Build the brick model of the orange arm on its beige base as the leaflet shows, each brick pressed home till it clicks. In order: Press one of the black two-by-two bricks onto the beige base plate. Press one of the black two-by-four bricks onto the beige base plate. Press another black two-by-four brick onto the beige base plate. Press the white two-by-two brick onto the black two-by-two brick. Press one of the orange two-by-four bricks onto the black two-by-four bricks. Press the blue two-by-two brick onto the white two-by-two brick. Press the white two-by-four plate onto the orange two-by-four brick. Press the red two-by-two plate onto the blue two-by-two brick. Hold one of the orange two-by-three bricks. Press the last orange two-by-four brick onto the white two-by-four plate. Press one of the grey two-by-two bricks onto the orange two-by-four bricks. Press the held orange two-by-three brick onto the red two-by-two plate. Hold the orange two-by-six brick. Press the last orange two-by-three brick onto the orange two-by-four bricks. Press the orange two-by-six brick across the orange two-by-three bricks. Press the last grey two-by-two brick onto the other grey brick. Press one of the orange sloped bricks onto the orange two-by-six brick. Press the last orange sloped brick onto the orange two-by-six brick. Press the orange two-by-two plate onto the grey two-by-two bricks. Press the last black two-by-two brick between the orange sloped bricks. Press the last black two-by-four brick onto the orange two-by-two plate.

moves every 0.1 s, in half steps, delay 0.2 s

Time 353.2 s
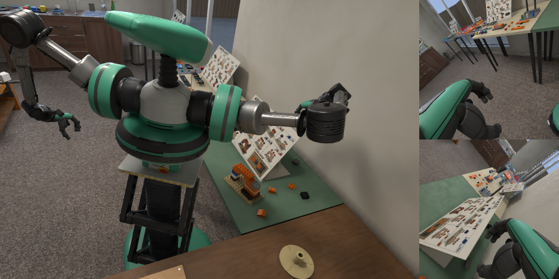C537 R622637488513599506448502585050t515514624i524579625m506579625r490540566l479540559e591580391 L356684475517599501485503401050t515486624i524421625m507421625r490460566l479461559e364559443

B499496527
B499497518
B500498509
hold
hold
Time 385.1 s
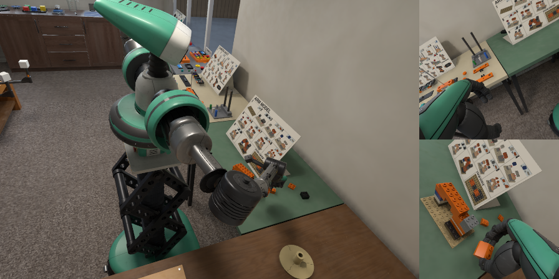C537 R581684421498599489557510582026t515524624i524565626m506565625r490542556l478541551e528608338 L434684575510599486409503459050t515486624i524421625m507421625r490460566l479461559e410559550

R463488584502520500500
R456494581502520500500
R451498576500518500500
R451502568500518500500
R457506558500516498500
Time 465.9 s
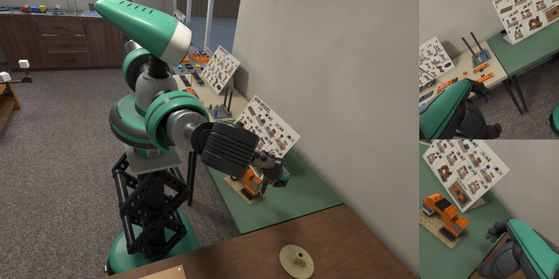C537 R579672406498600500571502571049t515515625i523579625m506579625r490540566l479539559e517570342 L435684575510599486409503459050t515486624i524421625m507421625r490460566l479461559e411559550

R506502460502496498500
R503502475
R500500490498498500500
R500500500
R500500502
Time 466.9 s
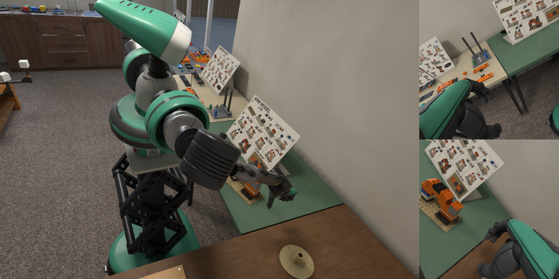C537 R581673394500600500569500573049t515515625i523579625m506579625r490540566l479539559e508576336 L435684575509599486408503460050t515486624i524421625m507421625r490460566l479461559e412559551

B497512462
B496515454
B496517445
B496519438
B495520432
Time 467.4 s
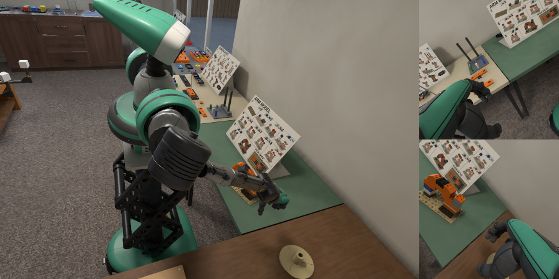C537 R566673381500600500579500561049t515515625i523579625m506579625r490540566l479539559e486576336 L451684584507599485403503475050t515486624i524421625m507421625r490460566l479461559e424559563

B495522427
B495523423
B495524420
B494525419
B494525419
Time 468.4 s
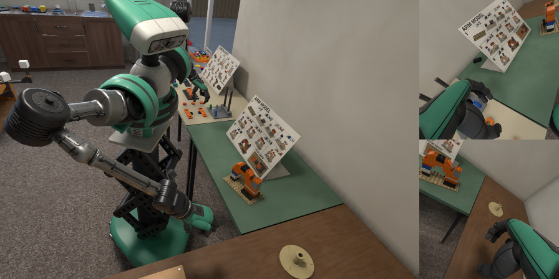C537 R505673359500600500599500511049t515515625i523579625m506579625r490540566l479539559e410576364 L512684592498599483404503529050t515486624i524421625m507421625r490460566l479461559e480559588

B496517446
B497514454
B497511463
B497508473
B498505482
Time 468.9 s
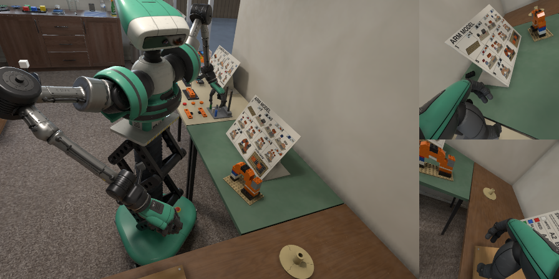C537 R479673360500600500599500489049t515515625i523579625m506579625r490540566l479539559e390576382 L536684585494599484413503549050t515486624i524421625m507421625r490460566l479461559e502559589

hold
hold
hold
hold
hold
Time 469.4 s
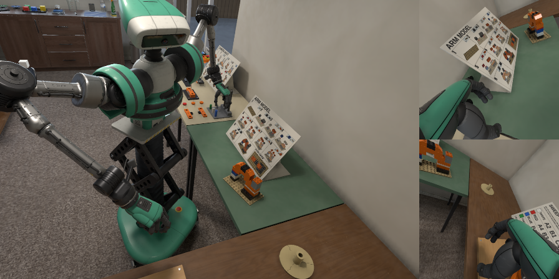C537 R475673360500600500599500486049t515515625i523579625m506579625r490540566l479539559e387576386 L539684584494599484415503552050t515486624i524421625m507421625r490460566l479461559e505559589

hold
L513496501
L525490503
L540486506500502500500
L553482509498502500500
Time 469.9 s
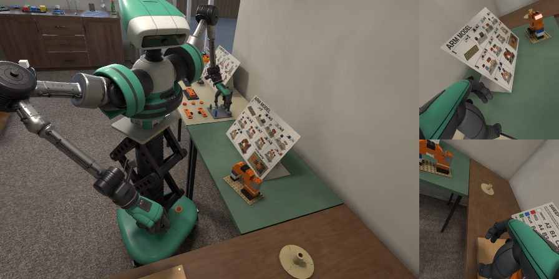C537 R475673360500600500599500486049t515515625i523579625m506579625r490540566l479539559e387576386 L541684584494599484414503552050t515486624i524421625m507421625r490460566l479461559e506559588

L568476512498502498500
L577472516498502498500
L580476520498504498500
L577486524
L572504532498504500500
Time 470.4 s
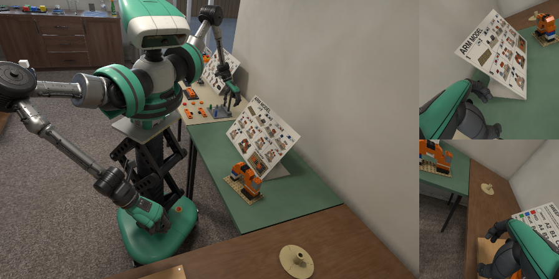C537 R475673360500600500599500486049t515515625i523579625m506579625r490540566l479539559e387576386 L560677588494598482416504554050t515486624i524421625m507421625r490460566l479461559e512560586

L570520538
L562536542500504498500
L555546546502504498500
L554554544502504498500
L557556535500506498500
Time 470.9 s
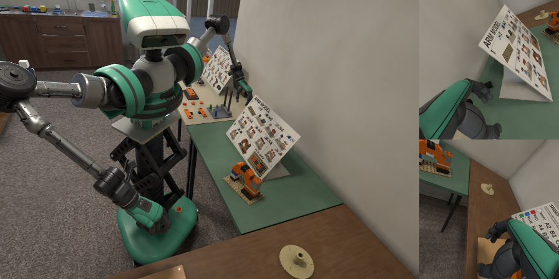C537 R475673360500600500599500486049t515515625i523579625m506579625r490540566l479539559e387576385 L578684598493598482418505557050t515486624i524421625m507421625r490460566l479461559e522575590

L556554521502508500500
L554550505502508500500
L556544484502510498500
L556540465502512498500
L555534453502512498500
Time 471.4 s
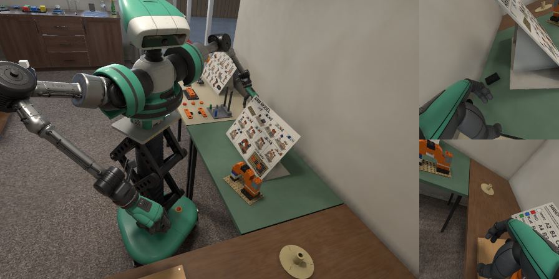C537 R475673360500600500599500486049t515515625i523579625m506579625r490540566l479539559e387576386 L593698601491598482423505564050t515486624i524421625m507421625r490460566l479461559e526600595

L556532447502512498500
L556526447502510498500
L555522449502508500500
L555516451
L555512451
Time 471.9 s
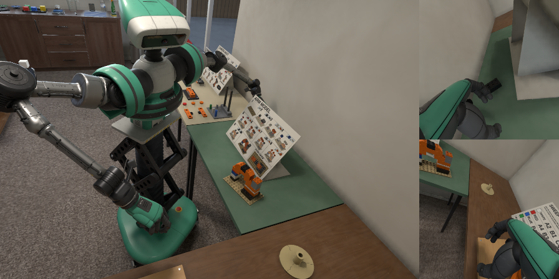C537 R475673360500600500599500486049t515515625i523579625m506579625r490540566l479539559e387576386 L608706588490598483429505571050t515486624i524421625m507421625r490460566l479461559e527625590

L548506455502496498500
L538504459500490498500
L525504466500486498500
L516504470500486500500
L507502476502486500500
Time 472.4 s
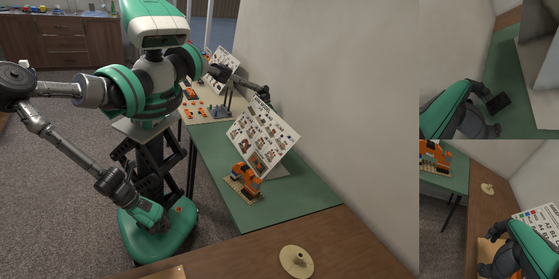C537 R475673360500600500599500486049t515515625i523579625m506579625r490540566l479539559e387576386 L619708576491598482426505567050t515486624i524421625m507421625r490460566l479461559e534631581

L502500479502488498500
L497498488
L499498496498498500500
hold
L500500500500500500500
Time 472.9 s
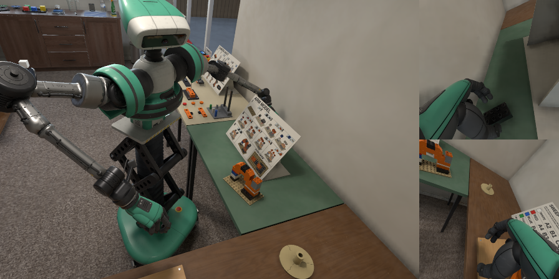C537 R475673360500600500599500486049t515515625i523579625m506579625r490540566l479539559e387576386 L620708572493598483421505561050t515486624i524421625m507421625r490460566l479461559e531629585

hold
hold
hold
L500502500
L500506500
L500510500
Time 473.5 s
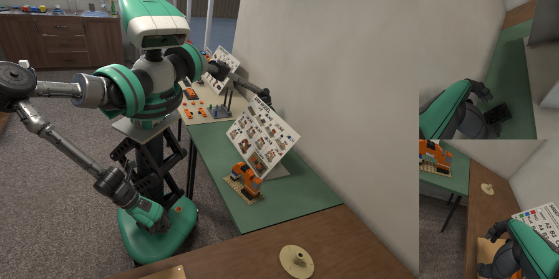C537 R475673360500600500599500486049t515515625i523579625m506579625r490540566l479539559e387576386 L620708572493598482420505560050t515486624i524421625m507421625r490460566l479461559e531629585

L500512500
L498512500500502500500
L498512502
L500512502
L500512500
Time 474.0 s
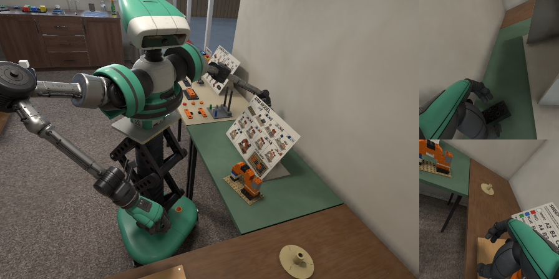C537 R475673360500600500599500486049t515515625i523579625m506579625r490540566l479539559e387576386 L620712572492598482421505561050t515486624i524421625m507421625r490460566l479461559e532631583

L498512502
L498510500
L500508500
hold
L500502500
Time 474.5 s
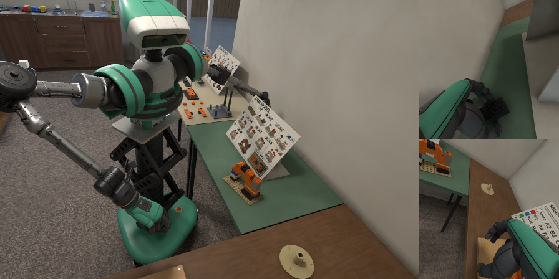C537 R475673360500600500599500486049t515515625i523579625m506579625r490540566l479539559e387576386 L619715572492598482421505561050t515486624i524421625m507421625r490460566l479461559e532633581

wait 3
Lt500495500i500504500m500504500
hold
Lt500495500i500504500m500504500
Lt499496500i500504500m500504500
Lm500504500
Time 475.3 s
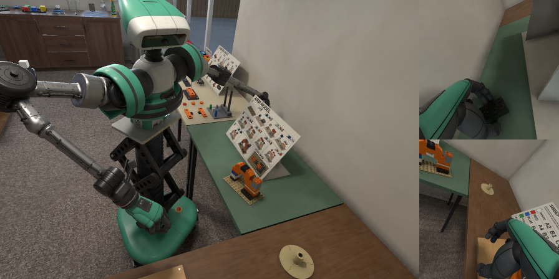C537 R475673360500600500599500486049t515515625i523579625m506579625r490540566l479539559e387576386 L619715572492598482421505561042t516481624i524425625m507424625r490460566l479461559e533634581

Lt500497500i500503500m500504500
Lt500496500i500503500m500504500
Lt500496500m500504500
Lt500496500i500503500m500504500
Lt500496500i500503501m500504500
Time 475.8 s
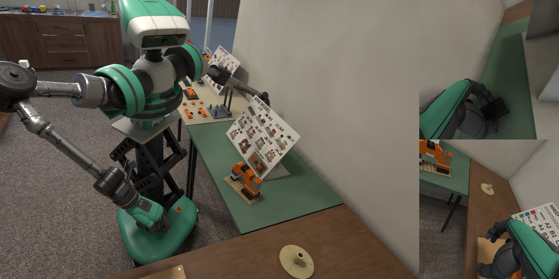C537 R475673360500600500599500486049t515515625i523579625m506579625r490540566l479539559e387576386 L619715572492598482421505561032t515477624i524429625m507430625r490460566l479461559e533634581

Lt500501500m500499500
Lt500493499i500501500m500503499
Lt502481495i499506498m499508497r500500497l500499498
Lt503470490i498512496m499514495l500500497
Lt503470489i498514496m499515494r500500497
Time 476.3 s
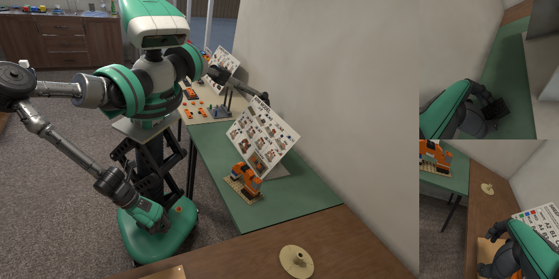C537 R475673360500600500599500486049t515515625i523579625m506579625r490540566l479539559e387576386 L619715572492598482421505561028t515474624i524431625m506432625r490460565l479461559e533634581

L500496500500502500500i499515495m499516494r500500497l501500498
L498492500r500500497l501499498
L499488504500504500500m500516494r500500497l501499498
L498484511500508500500t503470489i498514496r500500497l500500498
L497478517500510500500
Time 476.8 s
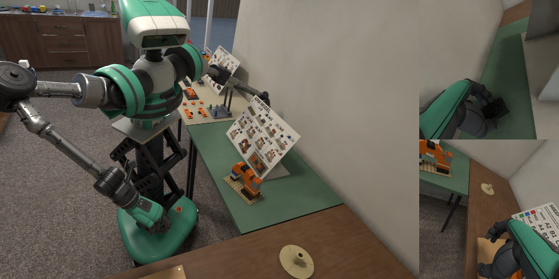C537 R475673360500600500599500486049t515515625i523579625m506579625r490540566l479539559e387576386 L619714572492598482422505563026t515473624i524432625m506433625r490460560l479460555e533633581

L495476526500510500500r500499497l500500498
L487478534500510500500
L476482540500510500500
L465482546500508500500r500499499l500499499
L456484550
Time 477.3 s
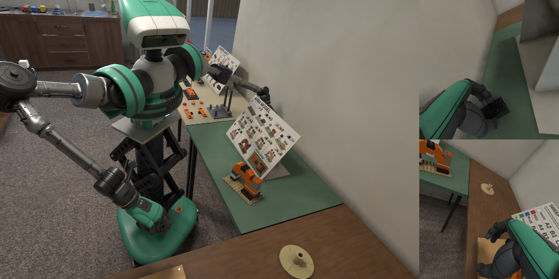C537 R475673360500600500599500486049t515515625i523579625m506579625r490540566l479539559e387576386 L615708581491598483429505570026t515473624i523432625m507433625r490459557l479460552e533631582

L448482552
L443478551498498500500r499499499l500499499
L441474549498494500500
L442476545498492500500
L443474541498492502500e511394504
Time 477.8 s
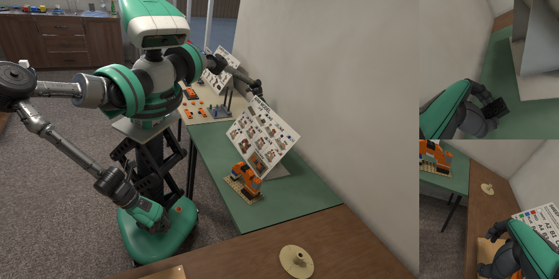C537 R475673360500600500599500486049t515515625i523579625m506579625r490540566l479539559e387576386 L601702595492598483428506569026t515473624i523432625m507433625r490458556l478458551e524617594

Re502496500 L446466534500488502500e516398490
L448456525500486500500
L444456514498488500500
L442452496498490502500
L442450478500492502500
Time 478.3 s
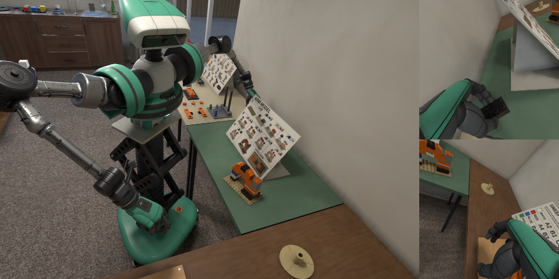C537 R475673360500600500599500486049t515515625i523579625m506579625r490540566l479539559e387575385 L587692602493598482421506561026t515473624i523432625m507433625r490458556l478458551e526590593

L443450465500494502500
L444448457498494502500
L442450451498496500500
L440458447498496500500
L439470446e470444474
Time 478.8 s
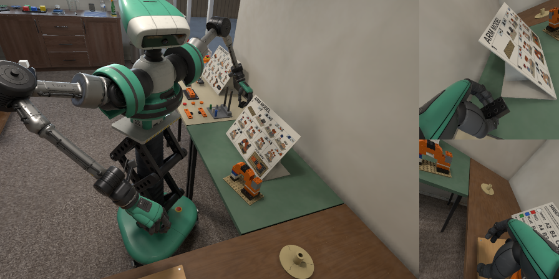C537 R475673360500600500599500486049t515515625i523579625m506579625r490540566l479539559e387575385 L571678591495598482417506556026t515473624i523432625m507433625r490458556l478458551e519567587

L437482444t502470488r500499500
L442490447498500502500
L450496456
L458502466
L468504474
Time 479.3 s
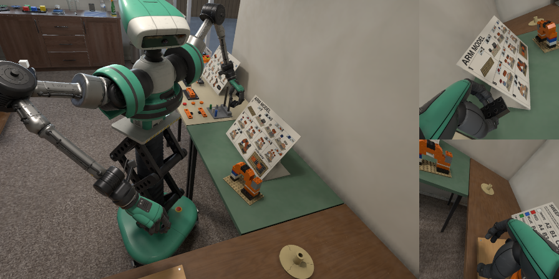C537 R475673360500600500599500486049t515515625i523579625m506579625r490540566l479539559e387576386 L556675579495598482416506555025t515473624i523432625m507433625r490457556l478458551e510555582

L480502484
L492500491
hold
hold
L499504488502504500500
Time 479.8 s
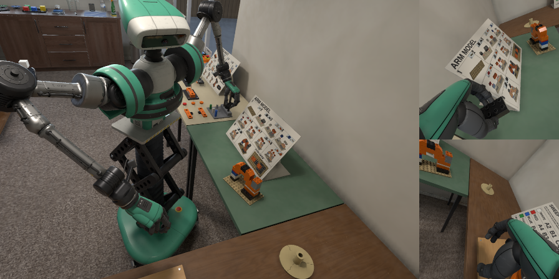C537 R475673360500600500599500486049t515515625i523579625m506579625r490540566l479539559e387576386 L552675575494598481417505555025t515473624i523432625m507433625r490457556l478458551e508554582

L498510472502510500500
L497516456504514499500
L496520444506518499500
L494522426508524498500
L494526413507530496500
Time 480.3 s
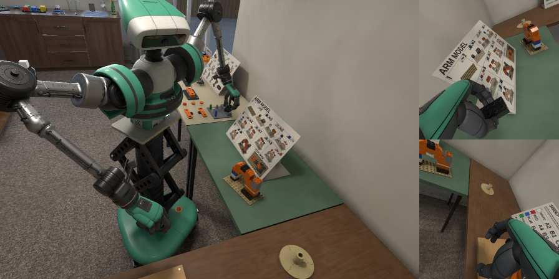C537 R475673360500600500599500486049t515515625i523579625m506579625r490540566l479539559e387576386 L551679564493599486424504565025t515473624i523432625m507433625r490457556l478458551e509555583

L496530407507530496500
L501528408507528496500
L505522411505524497500
L509512410503518497500
L515500409502512498500
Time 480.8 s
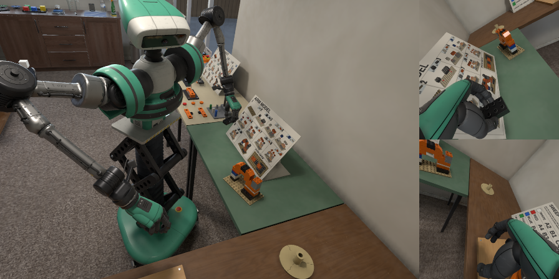C537 R475673360500600500599500486049t515515625i523579625m506579625r490540566l479539559e387576386 L551686542493600494442501581025t515473624i523432625m507433625r490457556l478458551e513563588

L523486409500508498500
L528480412498502498500
L533478413496498501500
L533476417496496501500
L532478420496496501500
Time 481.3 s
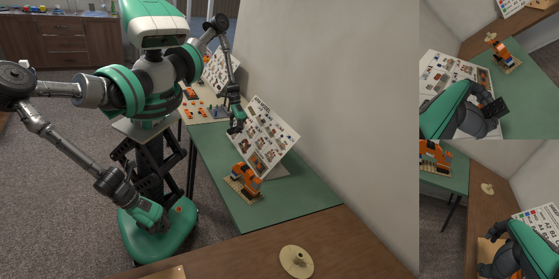C537 R475673360500600500599500486049t515515625i523579625m506579625r490540566l479539559e387575386 L558683516493600494446501584025t515473624i523432625m507433625r490457556l478458551e521571588

L532482430496498501500e531542500
L533486442496498501500e528540498
L527488455496498499500
L518490470
L509494484
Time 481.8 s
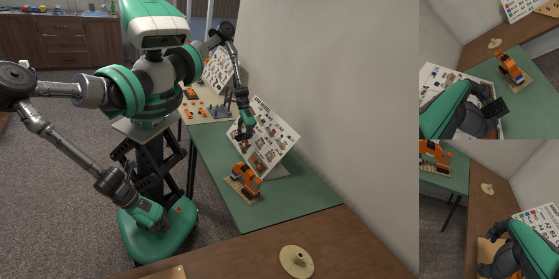C537 R475673360500600500599500486049t515515625i523579625m506579625r490540566l479539559e387576386 L565679499492599491445503583025t515472624i523432625m507433625r490457556l478458551e530581587

hold
hold
hold
hold
Le490530521
Lt502471489i499514496e482556532
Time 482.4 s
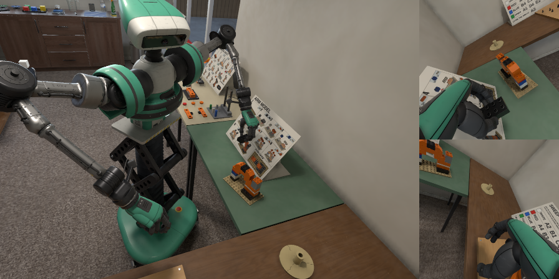C537 R475673360500600500599500486049t515515625i523579625m506579625r490540566l479539559e387576386 L566678498492599491444503583025t515472624i523432625m507433625r490457556l478458551e530583587

Le482560530
Le485550524
Le486540519
Le488534513
Le491526508
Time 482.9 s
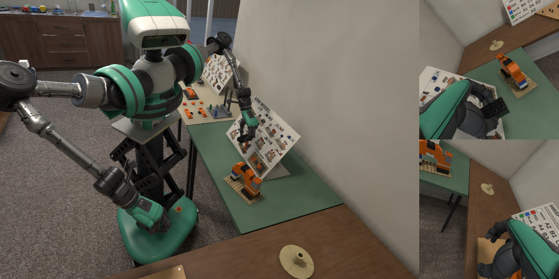C537 R475673360500600500599500486049t515515625i523579625m506579625r490540566l479539559e387575385 L566678498492599491444503583025t514473624i524432625m507433625r490457556l478458551e526596594

hold
Le495512505
hold
L500498500e497512505
hold
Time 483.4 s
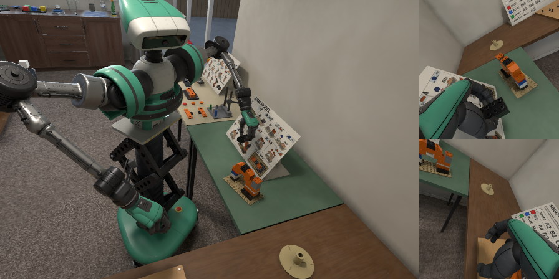C537 R475673360500600500599500486049t515515625i523579625m506579625r490540566l479539559e387575386 L566678498493599491444504583025t514473624i524432625m507433625r490457556l478458551e525601595

Re498500500 Le497510503
hold
hold
Re498500500 Le497510503
hold
